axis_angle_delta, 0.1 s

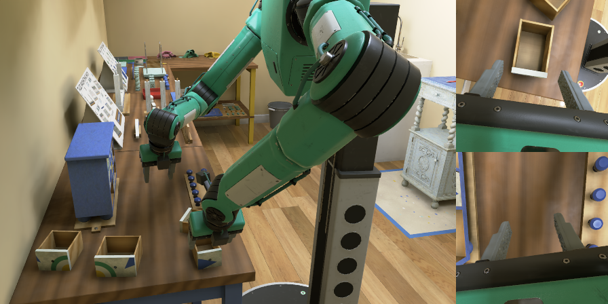R 466 10 97, 14 -37 -92, -95 -31 -2, 61. L 321 319 80, 12 -54 -84, -98 -22 0, 79. Base. Camera 343 1092 625, -7 -92 -39, -100 7 1

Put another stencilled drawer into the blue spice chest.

right position: -0.7 0.8 0.1; rotation: 0.12 0.10 -0.99 8.5
left position: 0.0 0.0 0.0
